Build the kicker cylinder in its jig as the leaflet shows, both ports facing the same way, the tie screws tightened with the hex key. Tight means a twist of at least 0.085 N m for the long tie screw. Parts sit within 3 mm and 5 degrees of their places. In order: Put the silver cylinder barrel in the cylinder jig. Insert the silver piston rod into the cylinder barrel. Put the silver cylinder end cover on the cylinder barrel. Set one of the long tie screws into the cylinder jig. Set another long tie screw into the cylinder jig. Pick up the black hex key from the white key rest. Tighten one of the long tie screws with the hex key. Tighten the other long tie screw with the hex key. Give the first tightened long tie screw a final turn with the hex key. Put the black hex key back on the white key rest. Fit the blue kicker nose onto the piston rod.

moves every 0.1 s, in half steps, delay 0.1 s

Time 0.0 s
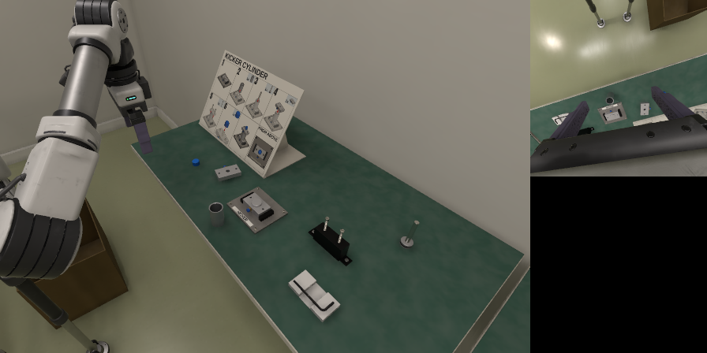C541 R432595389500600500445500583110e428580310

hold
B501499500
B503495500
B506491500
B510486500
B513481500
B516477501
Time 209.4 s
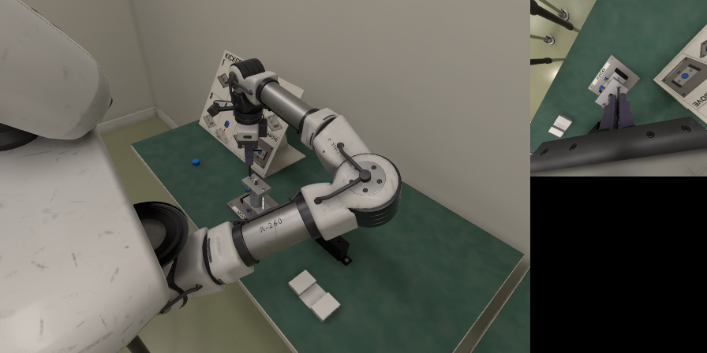C541 R490627409499600500503500600005e539579333

R499502501500534500500e508520506
R500502500501536501500
R500502500501536501500
R500502500501536501500e499494493
R499502501499536501500e503508503
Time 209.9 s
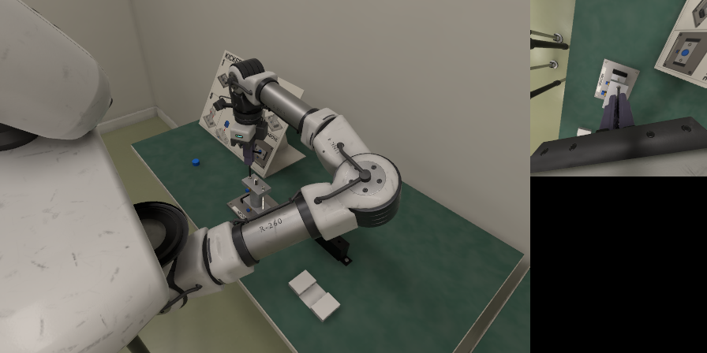C541 R490627409500600501536499593005e539579333

R499502501499536501500e507518507
R499502501500534500500
R500502500501534501500
R500502500501536501500e497492494
R499502501500536500500e503506503
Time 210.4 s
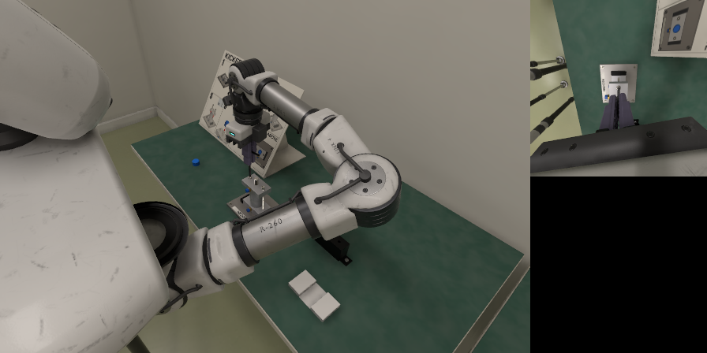C541 R491627409499600501565500576005e539579333

R499502501500536500500e505516509
R499502501500536500500
R500502500501536501500
R500502500501536501500e497494494
R499502501500534500500e503508503
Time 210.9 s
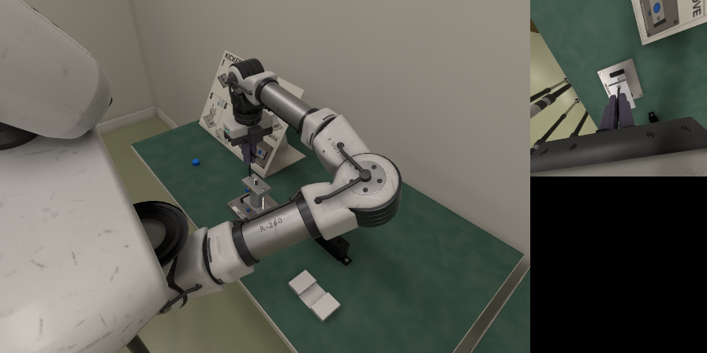C541 R491627409500600501587500550005e539579333

R499502501500534500500e505518509
R499502501500536500500
R500502500501536501500
R501502501501536501500e497492494
R500502500500536500500e503508503
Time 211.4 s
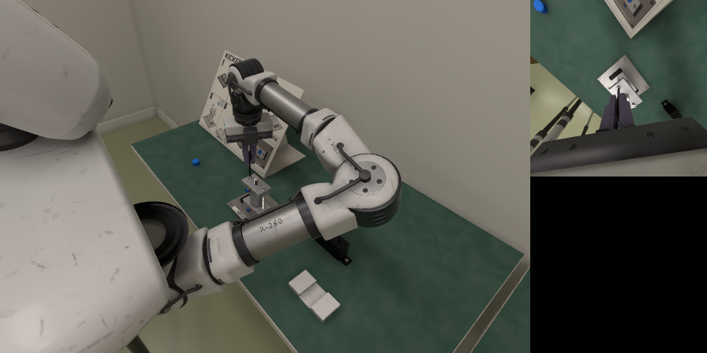C541 R491627409500600501598500518005e539579333

R500502500500536500500e507518507
R500502500500534500500
R500502500500534500500
R500502500500536500500e496492498
R500500500500536500500e501506501
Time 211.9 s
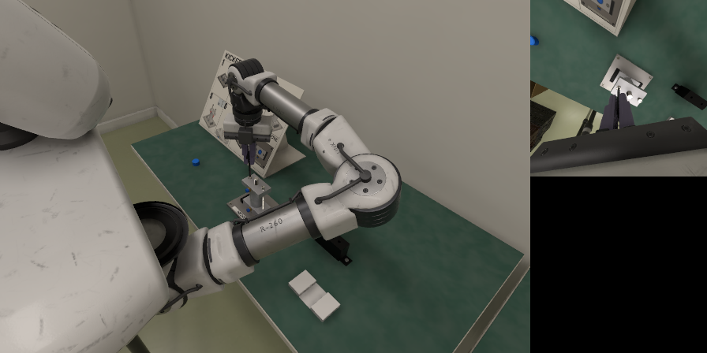C541 R491627409501600501599500485005e539580334

R500502500500536500500e506516506
R500502500500536500500
R500502500500536500500
R500502500500536500500e497492497
R500502500500534500500e503508503
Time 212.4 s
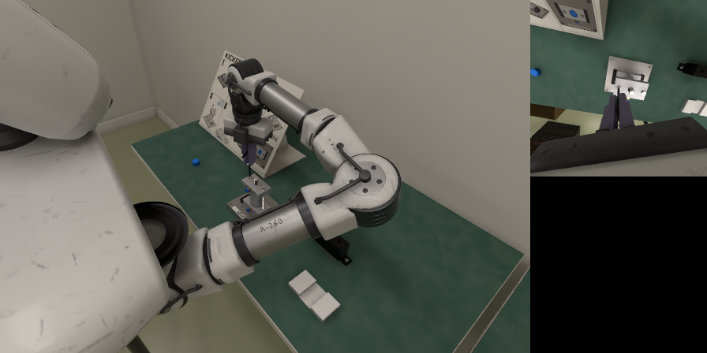C541 R491628409501600501588500452005e539580334

R501502501499534501500e507518507
R501502501499536501500
R500502500500536500500
R500502500501536499500
R500502500500536500500e497492497
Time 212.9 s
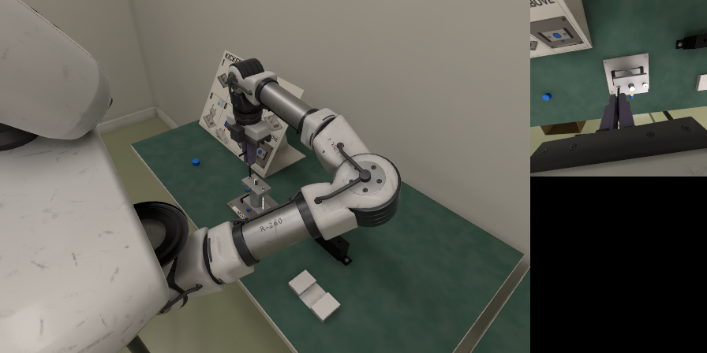C541 R491628409501600500567500426005e539580334

R500500500500534500500e503508503
R500500500500534500500e507518507
R500500500500536500500
R500500500500536500500
R500500500500536500500e496490496
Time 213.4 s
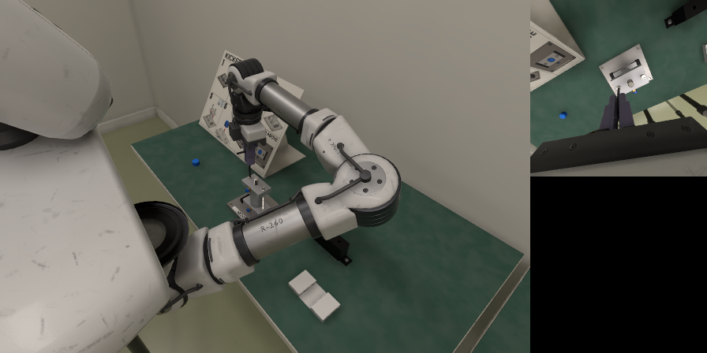C541 R491628409501600500538500408005e539580334

R500502500500536500500e503508503
R500502500500534500500e507518507
R500502500500534500500
R500502500500536500500
R500502500500536500500e496490496
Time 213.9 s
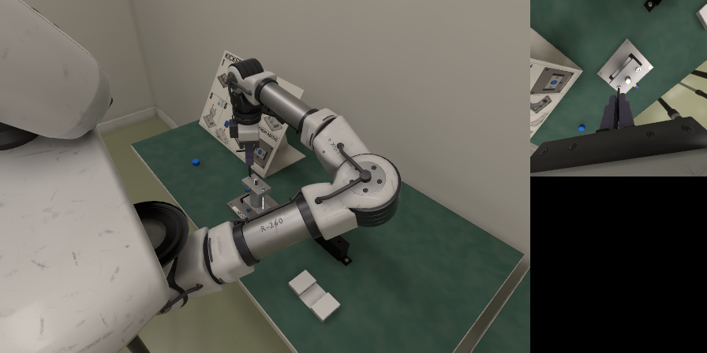C541 R491628409501600500505500400005e539580334

R499502501500536500500e501506504
R499502501500536500500e505518509
R499502501500534500500
R500502500501534501500
R500502500501536501500
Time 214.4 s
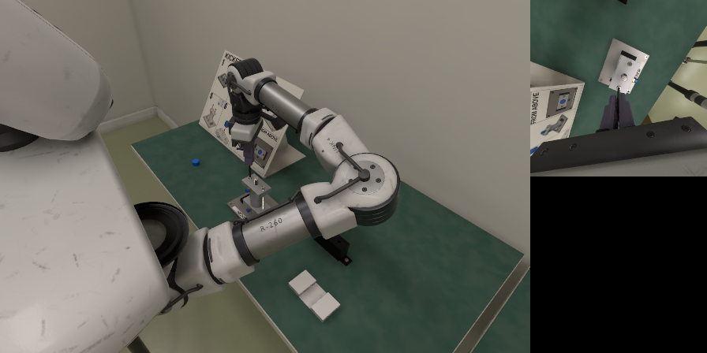C541 R490628409501600499472500404005e539580334

R499502501500536500500e497490497
R499502501500536500500
R497502500500534500500
R499502499501530501500
R500500500500522503500
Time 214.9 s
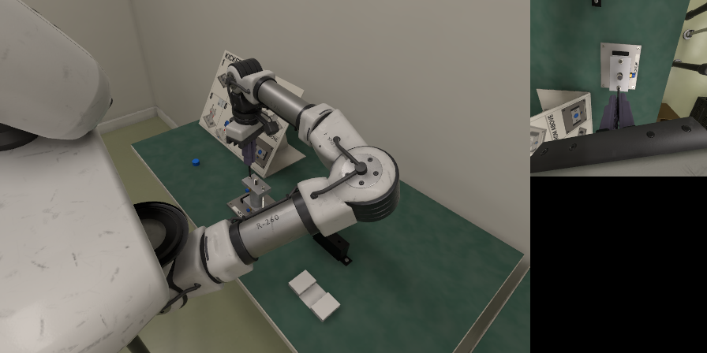C541 R490628409501600500442501419005e537576333

R499502501499514501500
R499502501500510500500
hold
hold
R500498500
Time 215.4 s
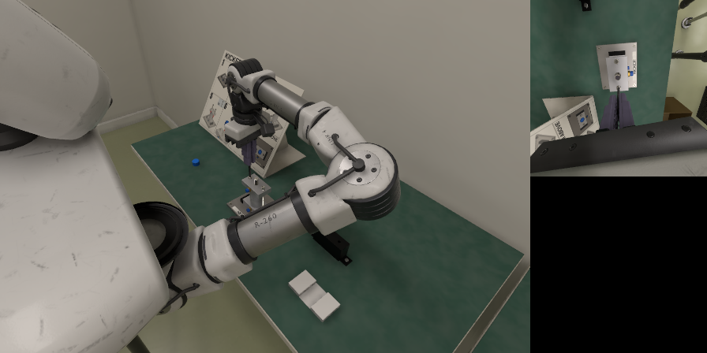C541 R490628409501600499433500426005e536574332

R500494500
R500490500
R499488501500498500500
R500494500500494500500
R500498500500484500500
R501500499500462500500
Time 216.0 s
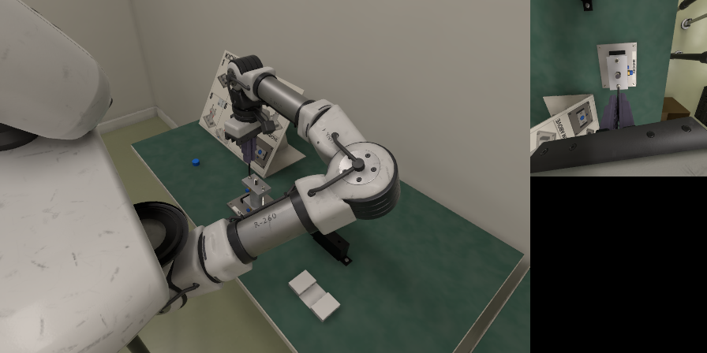C541 R490626409501600500435500424005e536574332

R501500499500438500500e515536513
R500500500500418500500
R500500500500404500500
R501500501500400500500
R501500501500398500500
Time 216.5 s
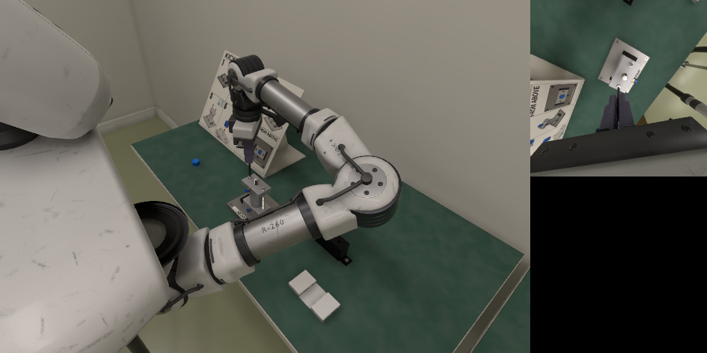C541 R491626409501600500491500400005e540582335

R501502501500398500500e503516509
R500502500500400500500e500504503
R499498499501400499500e500498497
R499500501501398499500e501504501
R500500503500398500500e500500500
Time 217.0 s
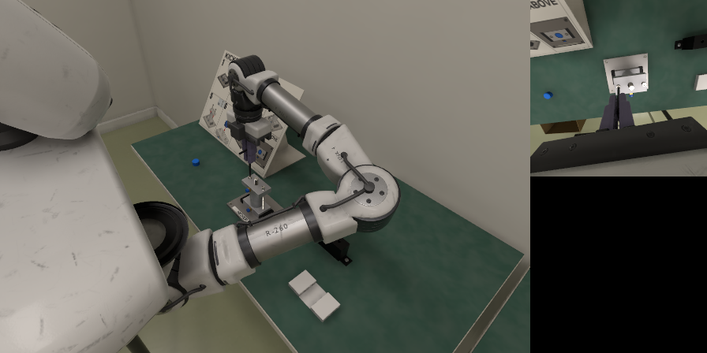C541 R491626409500600501576500435005e541587337

R499500501500398500500e500504503
R500500500500398500500e500500500
R500500500500398500500e501504501
R500500500500398500500e500500500
R499500499500398500500e500504503
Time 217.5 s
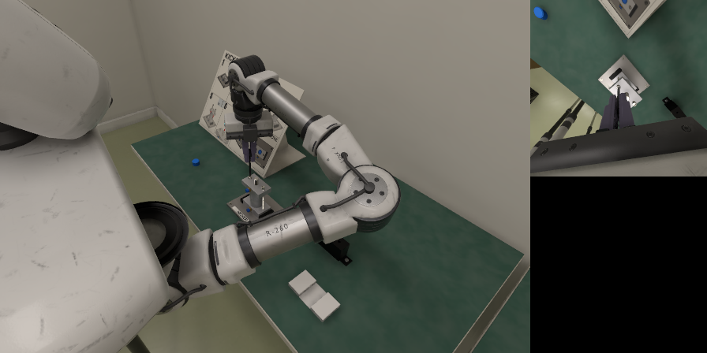C541 R491626410500600501597500526005e541588337

R499500499500398500500e499496499
R500500500500398500500e499492496
R500500500500398500500e500498500
R499500499500398500500e500500500
R499500499500398500500e498502504
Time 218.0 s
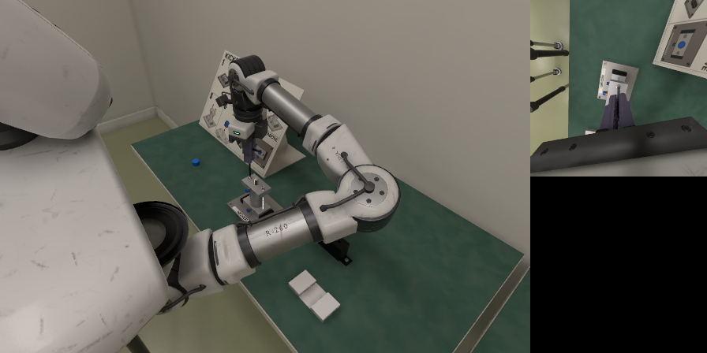C541 R490626410499600501534500594005e541588337

R500500500500398500500e499500501
R500500500500398500500e500502503
R501500499500398500500e500500500
R501500499500398500500e500502503
R501500499500402500500e497490497
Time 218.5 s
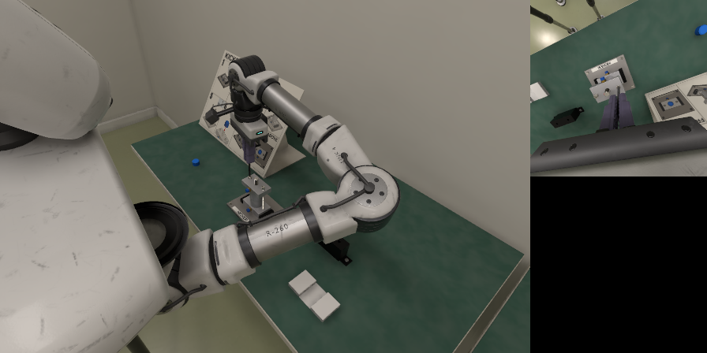C541 R490626409499600500442500581005e541588337

R500500500500416500500e497492500
R500500500500434500500
R500500500500454500500
R500500500500472500500e497494500
R499500501499486499500e495476491
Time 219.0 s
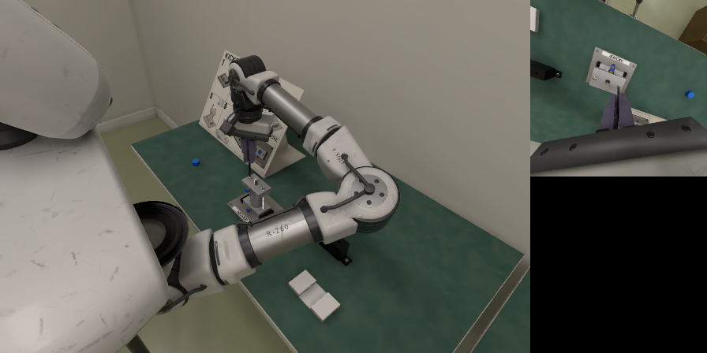C541 R490626409499600499403500524005e542589338

Re495476491
hold
R501500499501500501500
hold
R500500500500500500500
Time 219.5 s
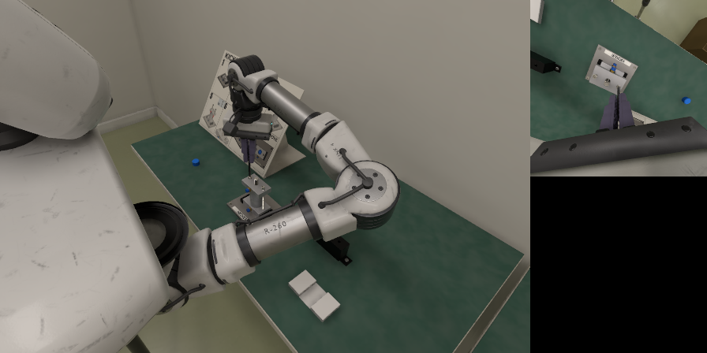C541 R490626409500600499402500518005e541586337

hold
R501500501
R501502501
R500504500
R500504500
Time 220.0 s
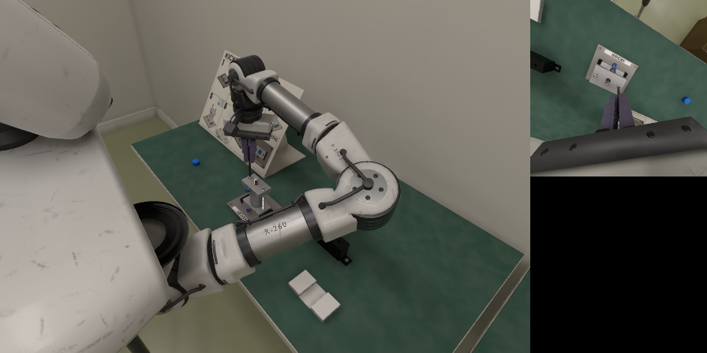C541 R490626409500600499402500518005e541586337

R500504500
R500504500
hold
R501504501
hold
